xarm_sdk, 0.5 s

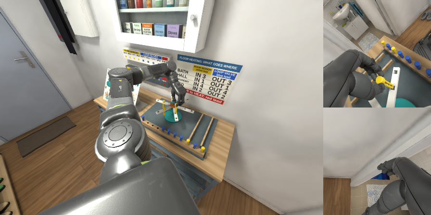R 541 -176 609, -1 0 -100, 100 0 -1, 96, tips 15 -12 123, 21 106 124, 4 106 125, -13 107 122, -28 104 102. L 341 523 212, -5 -9 -99, -22 97 -7, 10, tips 14 -34 124, 25 -59 126, 6 -59 125, -10 -43 56, -22 -42 51. Base. Head 65 40. Camera 27 79 637, 32 69 -65, 90 -43 0
right.set_servo_cartesian([540.5, -175.8, 609.2, -179.7, 0.0, 90.1])
right.set_gripper_position(850)
right.move_thumb(15.0, -11.9, 123.1)
right.move_index(21.1, 105.6, 124.2)
right.move_middle(4.0, 106.2, 125.3)
right.move_ring(-12.5, 106.7, 121.6)
right.move_little(-28.2, 104.3, 102.2)
left.set_servo_cartesian([340.8, 523.0, 211.8, -175.9, -4.0, -167.5])
left.set_gripper_position(89)
left.move_thumb(14.4, -33.9, 124.5)
left.move_index(24.5, -59.0, 125.6)
left.move_middle(6.0, -58.9, 124.7)
left.move_ring(-10.0, -42.6, 55.9)
left.move_little(-22.0, -41.9, 50.8)
base.move(0.0, 0.0, 0.0)
head.move(64.8, 40.5)

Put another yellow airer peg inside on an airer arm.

right.set_servo_cartesian([540.7, -175.5, 609.1, -179.7, 0.0, 90.1])
left.set_servo_cartesian([341.0, 523.0, 199.8, -175.9, -4.0, -167.5])
left.set_gripper_position(0)
left.move_thumb(16.5, -48.4, 119.5)
left.move_index(22.2, -48.6, 121.9)
left.move_middle(5.7, -53.7, 122.1)
left.move_ring(-10.5, -42.1, 56.5)
left.move_little(-21.6, -41.9, 50.6)
base.move(0.0, 0.1, 0.0)
